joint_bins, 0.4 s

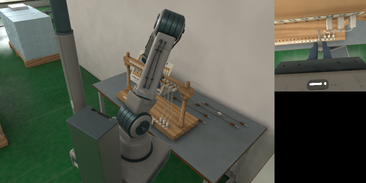R joints 19 24 51 125 -59 38 -91, 492 141 334, 33 -9 -94, -26 -97 0, 13. Torso joints 610. Base. Camera -426 -365 977, 68 49 -55, 58 -81 0

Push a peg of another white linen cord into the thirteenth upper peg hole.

128 131 127 124 128 130 124 0 128 128 128 128
